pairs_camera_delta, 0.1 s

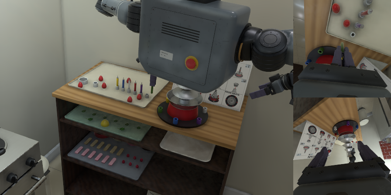R 498 -26 1334, -62 28 73, -65 33 -68, 94. L 35 -80 1656, -7 87 49, 25 -46 85, 11. Base. Camera 861, 7 -87 -49

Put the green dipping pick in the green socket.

R: position x=+0 y=+0 z=+0 | L: position x=+13 y=+16 z=-25 rotation rx=+0.5 ry=-5.2 rz=-2.9 grip=-10 | base forward=+0 left=+0 turn_left=+0.0
